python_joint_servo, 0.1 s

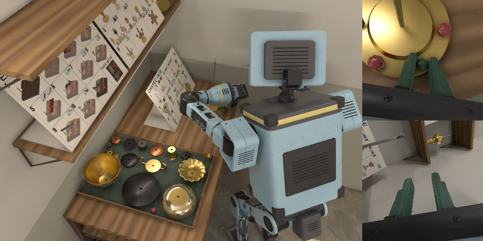R joints 65 25 -32 138 18 -36 -59, 477 -34 341, 62 70 34, -23 -25 94, 29. L joints 114 20 -97 109 52 -97 116, 522 81 29, 48 23 -85, 44 -90 0, 20. Torso joints 359. Base. Camera -591 700 1274, 64 -21 -74, -32 -95 -1
right.servo_j([1.127, 0.442, -0.564, 2.417, 0.319, -0.625, -1.037])
right.gripper.move(0.029)
left.servo_j([1.984, 0.347, -1.697, 1.898, 0.909, -1.695, 2.024])
left.gripper.move(0.020)
torso.move(0.359)
base.move(0.000, 0.000, 0.000)

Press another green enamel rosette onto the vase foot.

left.servo_j([1.979, 0.347, -1.699, 1.896, 0.908, -1.692, 2.025])
left.gripper.move(0.000)
